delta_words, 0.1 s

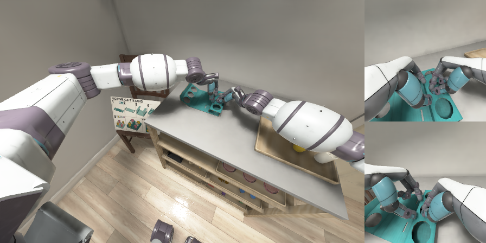R 221 502 552, -60 74 29, 43 -1 90, 0, tips 21 50 152, 25 65 153, 9 54 91. L 192 479 567, 34 93 -16, -43 0 -90, 24, tips 22 -27 153, 22 -88 154, 9 -54 93. Base. Head 22 52. Camera 1376, 0 79 62, 100 0 0

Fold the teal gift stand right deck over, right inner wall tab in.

R left 5 down 14 away 2 tipnear 1t501496501i499505501m500500500 L left 1 down 12 away 2 tipaway 0 open 3t499502500i500497500m500500501 B500500500 E499500
